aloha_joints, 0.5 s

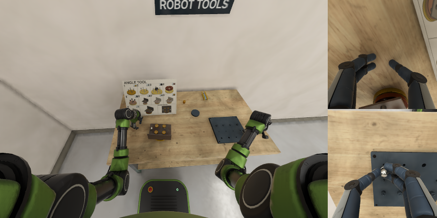R joints 41 17 96 -25 -81 -144, 454 -601 55, 0 0 -100, -17 99 0, 4, tips 0 -11 145, 12 12 147, -12 9 146. L joints 3 5 107 22 -79 147, 544 202 33, 0 0 -100, 84 -53 0, 28, tips 0 23 146, 12 -22 147, -12 -22 146. Torso joints 607. Base. Head 0 52. Camera 109 -1 786, 62 0 -79, 0 -100 0
[0.048, 0.095, 1.875, 0.386, -1.383, 2.572, 0.22, 0.000, 0.023, 0.146, 0.012, -0.022, 0.147, -0.012, -0.022, 0.146, 0.710, 0.296, 1.677, -0.428, -1.413, -2.507, 0.03, 0.000, -0.011, 0.145, 0.012, 0.012, 0.147, -0.012, 0.009, 0.146, 0.607, 0.000, 0.000, 0.000, 0.001, 0.901]

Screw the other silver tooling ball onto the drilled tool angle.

[0.048, 0.095, 1.875, 0.386, -1.383, 2.572, 0.22, 0.000, 0.023, 0.146, 0.012, -0.023, 0.147, -0.012, -0.022, 0.146, 0.691, 0.291, 1.727, -0.435, -1.462, -2.511, 0.00, 0.000, -0.008, 0.144, 0.012, 0.009, 0.146, -0.012, 0.007, 0.145, 0.607, 0.000, 0.000, 0.000, -0.001, 0.901]
